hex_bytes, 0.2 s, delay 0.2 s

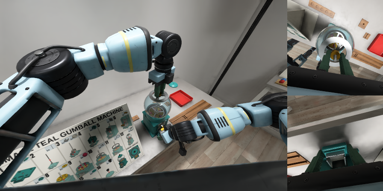R 121 556 266, -23 91 36, -85 0 -53, 64. L 73 293 342, 0 100 0, 72 0 69, 24. Base. Camera 576, 0 67 74, 100 0 0

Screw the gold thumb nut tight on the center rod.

8008008008008008003F88037FD8007FF8007F0A66800800800
